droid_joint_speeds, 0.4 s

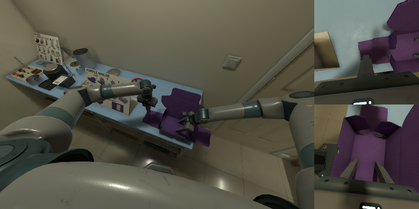R joints 77 32 -126 109 53 -31 16, 483 -75 18, 7 41 -91, 99 -17 0, 66. L joints 55 36 -78 106 61 -89 57, 533 168 80, 0 0 -100, -18 -98 0, 0. Torso joints 870. Base. Head 12 54. Camera 125 14 765, 57 12 -81, 21 -98 0

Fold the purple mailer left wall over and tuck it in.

[0.00, 0.00, 0.00, 0.00, 0.00, 0.00, 0.00, 0.49, -0.04, 0.12, -0.04, -0.09, -0.02, 0.16, -0.15, 1.00, -0.001, 0.000, 0.000, 0.000, 0.00, 0.00]
